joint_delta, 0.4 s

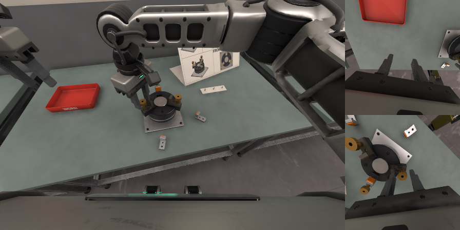R joints 96 -4 -92 84 -84 89 27, 376 103 998, -1 0 -100, -87 49 1, 38. L joints 99 77 -79 110 -81 108 -146, 371 371 1083, 0 0 -100, 0 -100 0, 50. Torso joints 430. Base. Head 0 55. Camera 112 0 1293, 57 0 -82, 0 -100 0

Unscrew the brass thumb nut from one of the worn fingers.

R501500499501501499545500 B500500500
